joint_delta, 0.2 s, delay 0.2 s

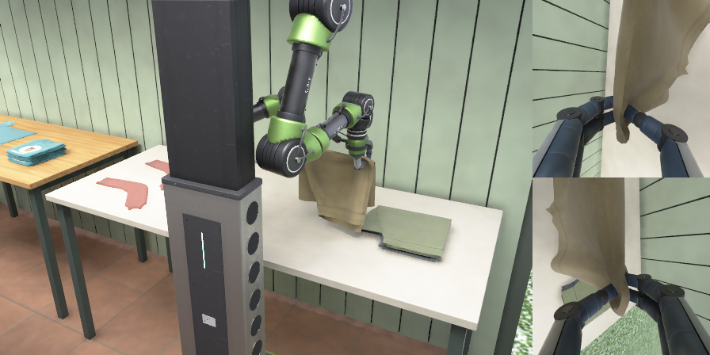R joints 15 -29 136 1 -104 -15, 366 -271 290, 68 0 -73, 73 0 68, 2, tips 0 -10 142, 12 10 144, -12 9 145. L joints -57 -7 119 -4 -106 53, 367 -68 294, 72 -7 -69, -69 1 -72, 4, tips 0 9 142, 12 -12 145, -12 -11 145. Torso joints 843. Base. Camera -1067 -687 856, 81 44 -39, 47 -88 -2

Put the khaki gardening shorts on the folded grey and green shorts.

R498499501500500501498t500517491i500486494m500486493 L500498502500501501496t500482491i500516493m500516493 B489392500
